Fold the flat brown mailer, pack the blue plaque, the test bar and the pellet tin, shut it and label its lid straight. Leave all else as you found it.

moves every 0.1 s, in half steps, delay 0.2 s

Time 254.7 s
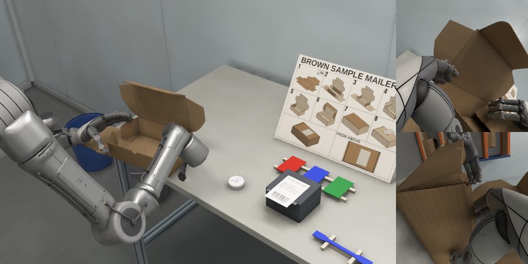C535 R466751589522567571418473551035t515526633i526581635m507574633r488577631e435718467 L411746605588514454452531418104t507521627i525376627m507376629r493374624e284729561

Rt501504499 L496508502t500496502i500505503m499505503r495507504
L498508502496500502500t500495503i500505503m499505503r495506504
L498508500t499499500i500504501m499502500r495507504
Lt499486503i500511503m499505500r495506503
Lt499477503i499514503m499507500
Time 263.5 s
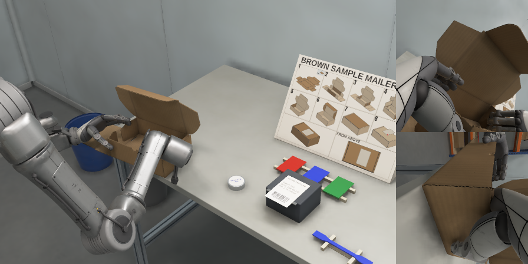C535 R465757586543564564418499557016t517539635i525572635m507570636r489567632e429721463 L411746606588514454452532418097t509506634i525392636m507393635r493389630e285729561

Rt503529487i499491497m500494498 Lt500499501
Rt503528487
Rt502525488i500494498m500496499 Lt500499500
R494504500t501522490i500496499m500497499 Lt500497501i500501500
R496510500t501519492i500497499m500498499 Lt500497501
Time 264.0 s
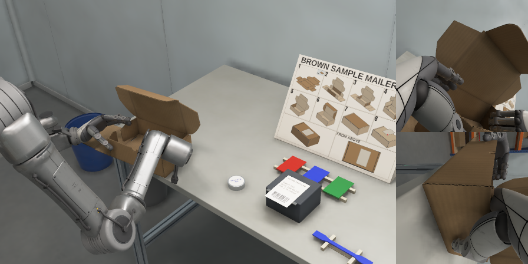C535 R466757585543565562418499557004t517543633i524563633m506564634r489564631e428721464 L411746606588514454452532418100t509508634i525390636m507392635r493389630e285729561

R496512500t500517493i500498499m500499499
R496516500t500516494i500499500m500499500r500497499 Lt500498500i500499500
R496520500t500515494e494504502
R496524500t501514494i499497499r500499500e492504502 Lt500499500
R496528500t501514495i499498499
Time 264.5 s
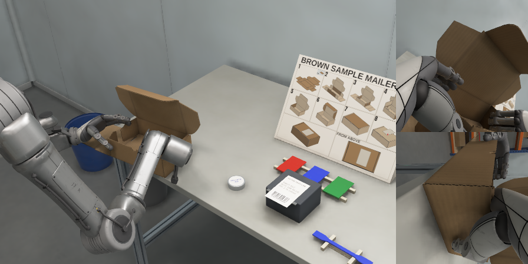C535 R466757586543565562418499558005t517543633i524564633m506565634r489564631e428721464 L411746606588514454452532418099t509507634i525391636m507392635r493389630e285729561

R496530500t501514495m500499499
R498530500t501514495
Rt501514495 Lt500501500m500498500r496500502
Rt501513495
Rt501513495
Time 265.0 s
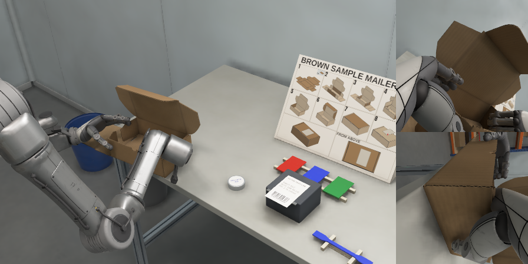C535 R466758585543567561418499558006t517542633i524564633m506565634r489564631e428721465 L411746606588514454452532418099t509506634i525390636m507392635r493389630e285729561

Rt501513495 Lt500501500r497504501
Rt501513495 Lr497505502
Rt501513495 Lr496506502
R498524502t501513495
R496522502t501511497i500499500 Lr495507502
R496520502t500504499r500499500 Lr495507502
R496518502t500500499i500501500m500501500r500501500 Lr494507502
R496516502t500500499 Lr494507502
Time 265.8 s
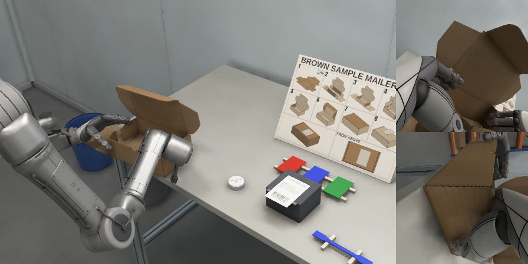C535 R466758585542567560418499558006t517542633i524564633m506565634r489564631e428721465 L410746606588514454452532418101t509508634i525390636m507390635r493387630e285729561

R498514502t500500499i500501500m500501500r500502500 Lr494508502
R498512502i500501500m500501500 Lr493508502
Rt500501500i500500499
R498512502i500499500m500499500 Lr492507502
Rt500502500i500498500 Lr492507502
Ri500497500 Lr492507502
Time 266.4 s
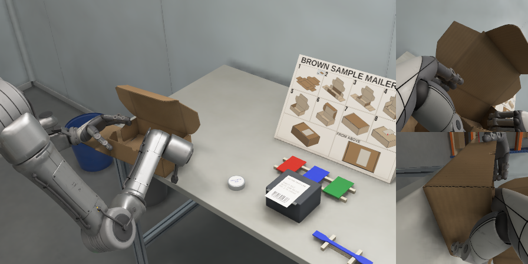C535 R465758586541567561418498557010t517539634i524565633m506566634r489566631e429721465 L411746606588514454452533419102t509508634i525390636m507390635r492389631e285729561

Ri500497500 Lr491507502
Rt500503499
Ri500498500 Lr491508502
R498510502 Lr491508502
Ri500498499 Lr491508502
R498508502t501503499i500497499
Rt501504499 Lr491507502
R498506502i499497499 Lt500499500
Lr491507502
R498506500
Lr490507502
Rt501505499i500497499
hold
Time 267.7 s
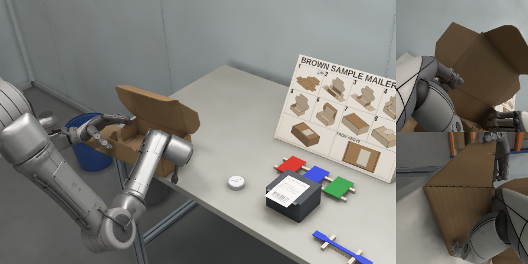C535 R465758586542567562418498557008t517539634i523562634m506565634r489566631e429721465 L411746606588514454452534419101t509508633i525390636m507390635r489389632e285729561

Rt501505498
Rt501506498i500495498m500499500r500499500 Lr491507501
Rt500502498i500499499m500503500r500503500
Rt501505498i499496498m500499500r500500499
Rt500501498i499500499m500503500r500503500
R498508500t500501499m500501500
Rt499495500i500505501m500505501r500505500
R498510498t498488501i501511502m500508501r500507500
Rt498487501i501512502m500508501r500507500
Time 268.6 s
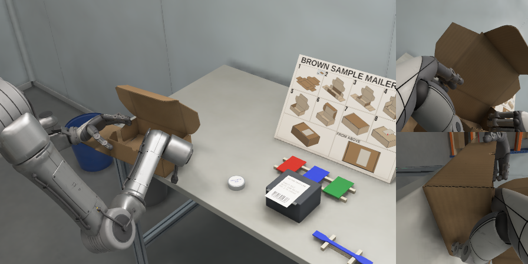C535 R465758586542567562418498557010t517539632i523563633m506567634r489569631e428721465 L411745606588514454452534419101t509508633i525390636m507390635r489390631e285729561

Ri501508501
R500510500t499496501
hold
Rm500501500
hold
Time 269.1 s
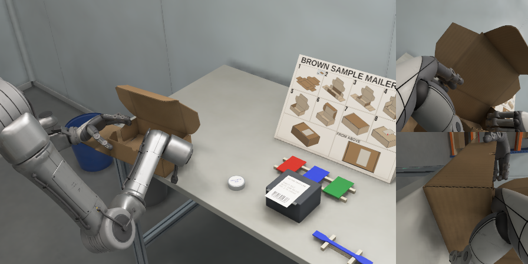C535 R465758586542567562418499557035t514525634i524576635m506576635r489577631e429721465 L411745606588514454452534419101t509508633i525390636m507390635r489390631e285729561

hold
R498508500i500501501
hold
R498506500 Lr490506502
R498504500
hold
R498504500
hold
R498504498 Lr491507501
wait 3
R498504500
R498502500
